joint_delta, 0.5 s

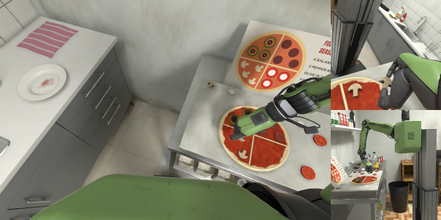R joints -61 134 113 30 35, 322 -257 1047, -1 0 -100, -32 95 0, 18, tips 17 23 107, 17 68 108, 7 45 64, -10 42 58. Torso joints 877. Camera 115 4 1613, 47 3 -88, 7 -100 0

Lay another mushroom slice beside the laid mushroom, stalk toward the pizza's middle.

R501500501499501485t500502499i501496499m500500500r500499501 T456
